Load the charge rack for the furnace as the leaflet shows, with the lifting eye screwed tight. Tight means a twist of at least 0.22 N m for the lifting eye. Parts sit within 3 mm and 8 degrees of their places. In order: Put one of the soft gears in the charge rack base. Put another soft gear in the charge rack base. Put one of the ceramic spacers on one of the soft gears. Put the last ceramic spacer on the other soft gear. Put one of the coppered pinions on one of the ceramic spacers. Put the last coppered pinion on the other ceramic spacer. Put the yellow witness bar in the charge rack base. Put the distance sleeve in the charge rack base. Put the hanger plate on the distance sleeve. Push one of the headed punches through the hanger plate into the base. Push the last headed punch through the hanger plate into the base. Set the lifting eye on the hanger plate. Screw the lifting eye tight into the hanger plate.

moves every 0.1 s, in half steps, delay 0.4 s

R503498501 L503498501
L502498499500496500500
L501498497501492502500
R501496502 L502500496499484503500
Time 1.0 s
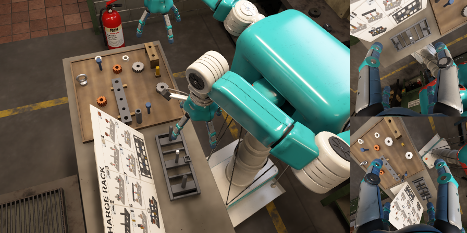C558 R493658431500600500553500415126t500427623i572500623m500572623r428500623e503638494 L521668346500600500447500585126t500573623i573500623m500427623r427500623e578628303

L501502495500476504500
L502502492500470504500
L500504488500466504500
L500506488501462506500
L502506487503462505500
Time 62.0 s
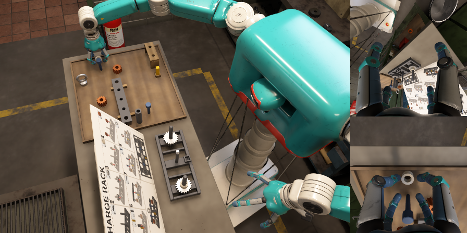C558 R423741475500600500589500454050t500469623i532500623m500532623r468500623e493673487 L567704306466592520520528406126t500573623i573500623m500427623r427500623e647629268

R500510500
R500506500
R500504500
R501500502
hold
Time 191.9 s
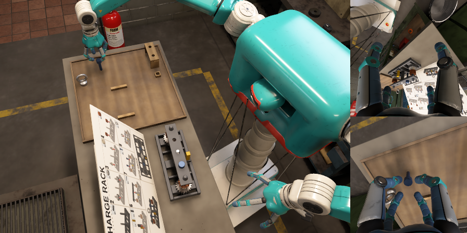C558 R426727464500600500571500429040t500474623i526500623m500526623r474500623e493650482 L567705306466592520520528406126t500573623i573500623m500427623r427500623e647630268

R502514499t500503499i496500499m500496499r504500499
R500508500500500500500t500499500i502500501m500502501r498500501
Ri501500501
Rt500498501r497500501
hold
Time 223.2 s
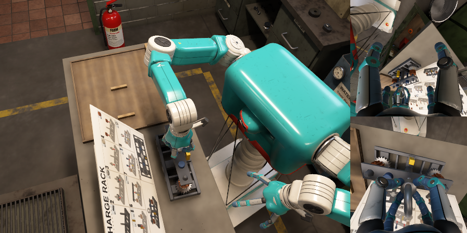C558 R510716352500600500469500405026t500479621i520500621m500518620r481500620e494677421 L566705306466592520520528406126t500573623i573500623m500427623r427500623e652663270

Ri480496489m503487494r515495492
Ri480496489m503487494r515495492
Ri480496489m503487494r515495492
Ri480496489m503487494r515495492
Ri480495489m503487494r515495492
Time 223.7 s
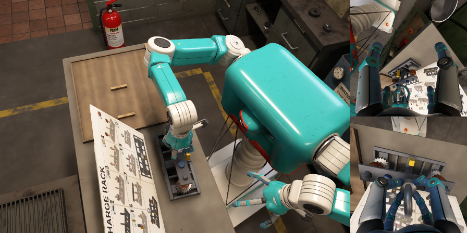C558 R511718352500600500469500405026t500479621i520500621m500518620r481500620e494678421 L566705306466592520520528406126t500573623i573500623m500427623r427500623e652663270

Ri480495489m503487494r515495492
R503498501i480495489m503487494r515495492
R503500501i480495489m503487494r515495492
Ri480495489m503487494r515495492
R500498500i480495489m503487494r515495492
Ri480495489m503487494r515495492
R501498502i480495489m503487494r515495492
R501498502i480495489m503487494r515495492
R501498502i480495489m503487494r515495492
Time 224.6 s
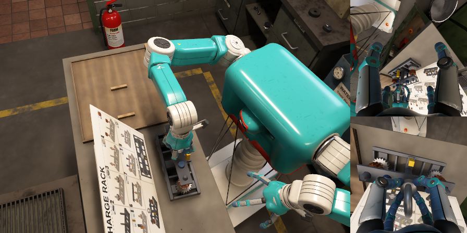C558 R511718352500600500469500405026t500479621i520500621m500518620r481500620e494678421 L566705306466592520520528406126t500573623i573500623m500427623r427500623e652663270

R503500501i480495489m503487494r515495492
R503500501i480495489m503487494r515495492
Ri480495489m503487494r515495492
R500500500i480495489m503487494r515495492
Ri480495489m503487494r515495492
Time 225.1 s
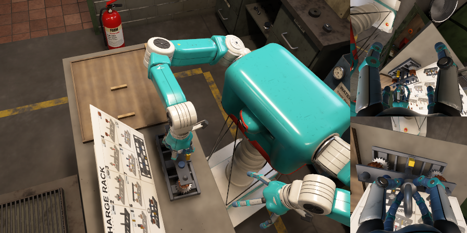C558 R511719351500600500469500405026t500479621i520500621m500518620r481500620e493679421 L566705306466592520520528406126t500573623i573500623m500427623r427500623e652663270

R503500501i480495489m503487494r515495492
R504498500i480495489m503487494r515495492
R503498501i480495489m503487494r515495492
R503496501i480495489m503487494r515495492
Ri480495489m503487494r515495492
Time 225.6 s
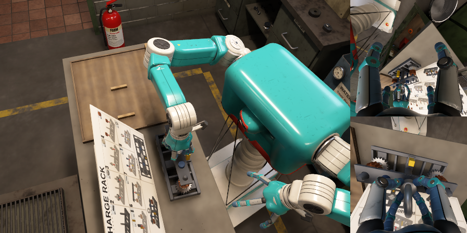C558 R510720351500600500469500405027t500479621i520500620m500518620r481500620e493679420 L566705306466592520520528406126t500573623i573500623m500427623r427500623e652663270

Ri480495489m503487494r515495492
Ri480495489m503487494r515495492
Ri480495489m503487494r515495492
Ri480495489m503487494r515495492
R504496500500504500500i480495489m503487494r515495492
R504496500500510500500i480495489m503487494r515495492
R503498501500516500500i480495489m503487494r516495492
R503498501500524500500t500515493i480495490m503487494r516495492 L503498501
R504498500500532500500i480495490m503487494r516495492
R504498500499538498500i480495490m503487494r516495492
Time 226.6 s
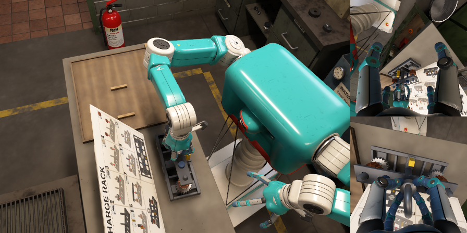C558 R510720351500600500468500405027t500479621i520500620m500518620r481500620e493679420 L566705306466592520520528406126t500573623i573500623m500427623r427500623e652663270

R504498500499540498500i481495490m503487494r516495492
R504498500500540500500i481495490m503487494r516495492
R504496500500540500500i481495490m503487494r516495492
R504496500500542500500i481495490m503487494r516495492
R504498500500542500500i481495490m503487494r516495492
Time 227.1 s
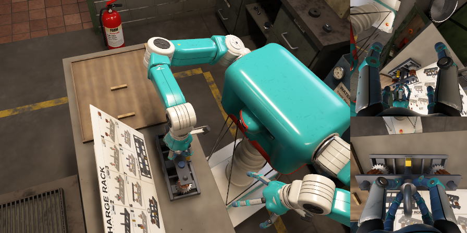C558 R510720351500600500446500416027t500479621i520500620m500518620r481500620e493678421 L566705306466592520520528406126t500573623i573500623m500427623r427500623e652663270

R504498500500542500500i481495490m503487494r516495492
R504498500500540500500i481495490m503487494r516495492
R504498500500540500500i481495490m503487494r516495492
R504498500500542500500i481495490m503487494r516495492
R504496500498542501500i481495490m503487494r516495492
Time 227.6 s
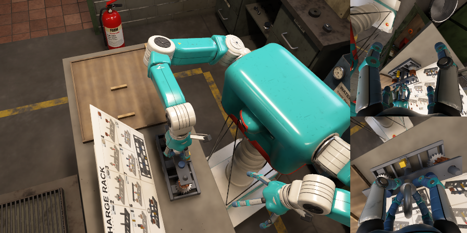C558 R510720352500600500417500444026t500479621i520500620m500519620r481500620e494677421 L566705306466592520520528406126t500573623i573500623m500427623r427500623e652663270

R503498498498542501500i481495490m503487494r516495492
R503498498500542500500i481495490m503487494r516495492
R503496498500540500500i481495490m503487494r516495492
R503498498500540500500i481495490m503487494r516495492
R503498498500542500500i481495490m503487494r516495492
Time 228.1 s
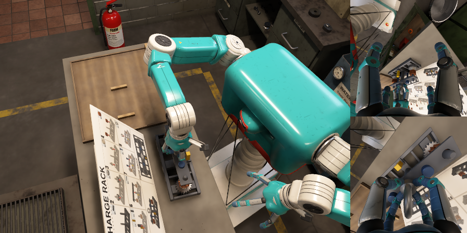C558 R510720352500600500403500474026t500479621i520500620m500519620r481500620e494676422 L566705306466592520520528406126t500573623i573500623m500427623r427500623e652663270

R503498498500542500500i481495490m503487494r516495492
R503496498497542499500i481495490m503487494r516495492
R503498498497542499500i481495490m502487494r516495492
R503498498500542500500i481495490m502487494r516495492
R502496496500540500500i481495490m502487494r516495492
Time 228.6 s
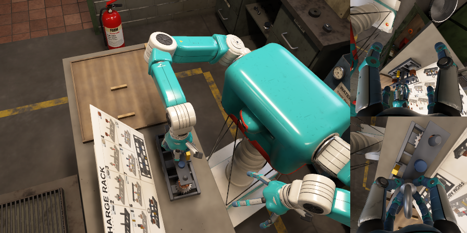C558 R510720352500600501401500511026t500479621i520500620m500519620r481500620e495674422 L566705306466592520520528406126t500573623i573500623m500427623r427500623e652663270

R502498496500540500500i481495490m502487494r516495492
R502498496498542501500i481495490m502486493r517495491
R502498496498542501500i481495490m502486493r517495491
R502496496500542500500i481495490m502486493r517495491
R502498496500542500500i481495490m502486493r517495491
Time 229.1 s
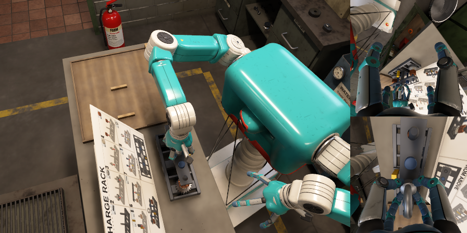C558 R511720352500600500412500547027t500479621i520500620m500519620r481500620e495673422 L566705306466592520520528406126t500573623i573500623m500427623r427500623e652663270

R502498496498542501500i481495490m502486493r517495491
R502498496498540501500i481495490m502486493r517495491
R501498497500540500500i481495490m502486493r517495491
R501498497500542500500i481495490m502486493r517495491
R501496497500542500500i481495490m502486493r517495491
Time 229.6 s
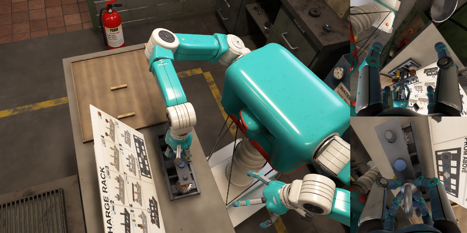C558 R511720352500600500438500579026t500480621i520500620m500519620r481500620e496671423 L566705306466592520520528406126t500573623i573500623m500427623r427500623e652663270

R501498497498542501500i481495490m502486493r517495491
R501498497498542501500i481495490m502486493r517495491
R501498497500538500500t500513493i481495490m502486493r517495491
R501498497500534500500i481495490m502486493r517495491
R501498497498526501500i481495490m502486493r517495491
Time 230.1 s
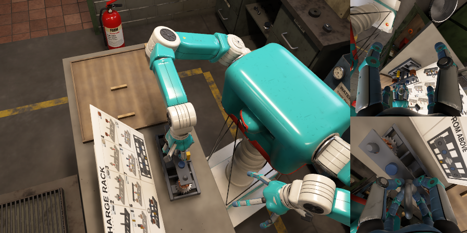C558 R511720352500600500471500596026t500479621i520500620m500519620r481500620e497669423 L567705306466592520520528406126t500573623i573500623m500427623r427500623e652663270

R501498497498520501500i481495490m502486493r517495491
R501498497500514500500i481495490m502486493r517495491
Ri481495490m502486493r517495491
Ri481495490m502486493r517495491
Ri481495490m502485493r517495491
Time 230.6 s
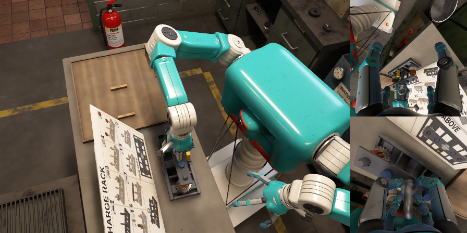C558 R511720352500600500498500600026t500479621i520500620m500519620r481500620e497668423 L567705306466592520520528406126t500573623i573500623m500427623r427500623e652663270

Ri481495490m502485493r517495491
R501496497498504501500i481495490m502485493r517495491
R501498497498510501500i481495490m502485493r517495491
R501498497500518500500i481495490m502485493r517495491
R501498497500524500500i481495490m502485493r517495491
R501498497500532500500i481495490m502485493r517495491
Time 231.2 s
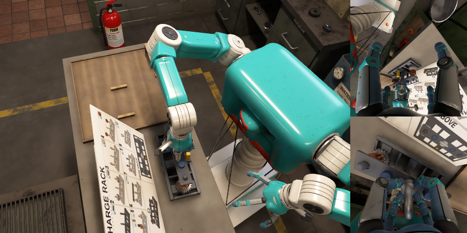C558 R511720352500600500505500600026t500479621i520500620m500519620r481500620e497667423 L567705306466592520520528406126t500573623i573500623m500427623r427500623e652663270

R501498497500536500500i481495491m502485493r517495492
R501498497500540500500i481495490m502485493r516495491
R499498498498542501500i481495490m502485492r516495491
R499498498498542501500i481495490m502485492r516495491
R499496498500540500500i481495490m502485493r516495492
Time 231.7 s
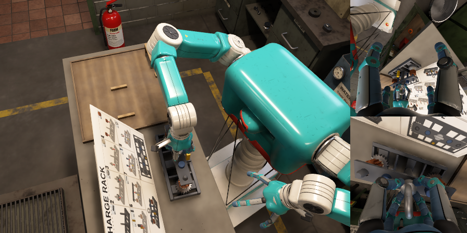C558 R511720352500600500528500596026t500479621i520500621m500519620r481500620e498666423 L567705306466592520520528406126t500573623i573500623m500427623r427500623e652663270

R499498498500540500500i481495490m502485493r516495492
R499498498498542501500i481495490m502485493r516495492
R499498498498542501500i481495490m502485493r516495492
R499498498500542500500i481495490m502485493r516495492
R499498498500540500500i481495490m502485493r516495492
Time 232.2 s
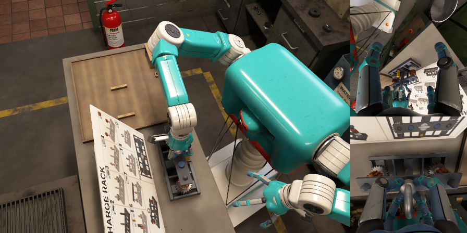C558 R511720352500600500561500579026t500479621i520500621m500519620r481500620e499664423 L567705306466592520520528406126t500573623i573500623m500427623r427500623e652663270

R499498498500540500500i481495490m502485493r516495492
R499498498500542500500i481495490m502485493r516495492
R499498498500542500500i481495490m502485493r516495492
R500498500498540501500i481495490m502485493r516495492
R500498500498540501500i481495490m502485493r516495492
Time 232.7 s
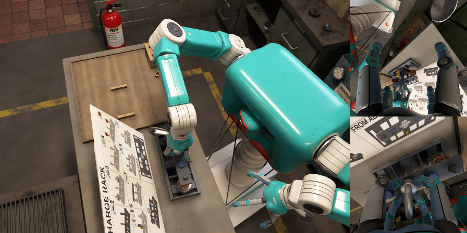C558 R511720352500600500585500552026t500479621i520500621m500519620r481500620e500662423 L567705306466592520520528406126t500573623i573500623m500427623r427500623e652663270

R500498500500542500500i481495490m502485493r516495492
R500498500500542500500i481495490m502485493r516495492
R500498500500540500500i481495490m502485493r516495492
R500498500500540500500i481495490m502485493r516495492
R500498500500540500500i481495490m502485493r516495492
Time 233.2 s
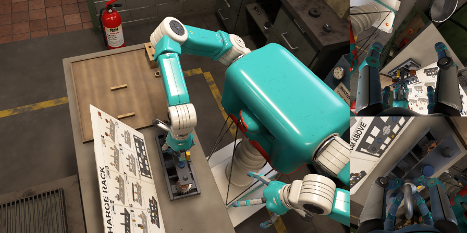C558 R511721352500600500598500521026t500479621i520500621m500519620r481500620e501660423 L567705306466592520520528406126t500573623i573500623m500427623r427500623e652663270

R500498500500540500500i481495490m502485493r516495492
R500498500500540500500i481495490m502485493r516495492
R500498500500538500500i481495490m502485493r516495492
R500498500500540500500i481495490m502485493r516495492
R501498502500540500500i481495490m502485493r516495492
